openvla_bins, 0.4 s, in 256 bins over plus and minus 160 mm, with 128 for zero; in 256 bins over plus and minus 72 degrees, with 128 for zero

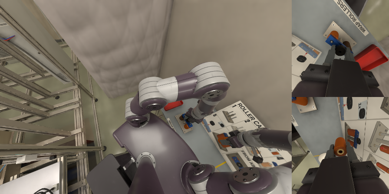R 490 268 596, 0 46 89, 93 -33 17, 38. L 307 162 699, 0 46 89, -79 -54 29, 33. Base. Camera 1687, 0 -46 -89

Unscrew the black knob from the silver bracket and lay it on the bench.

128 128 128 128 128 128 65 128 128 128 128 95 65 53 128 128 128
